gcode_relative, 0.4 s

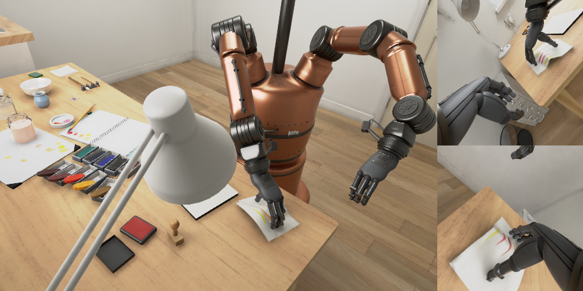R 672 -134 16, 0 0 -100, 87 49 1, 80, tips 12 -7 104, 18 86 105, 3 85 105, -11 86 102. L 698 66 105, 7 -9 -99, -66 74 -11, 26, tips 13 -20 105, 17 -59 106, 3 -59 105, -10 -59 102. Camera 1192 -293 594, -81 3 -58, 2 100 3

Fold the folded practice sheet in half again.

T1 G91 G1 X0.1 Y-0.1 Z-3.0
T2 G91 G1 X0.0 Y0.0 Z0.0 A0.0 B0.0 C0.0 S26.4
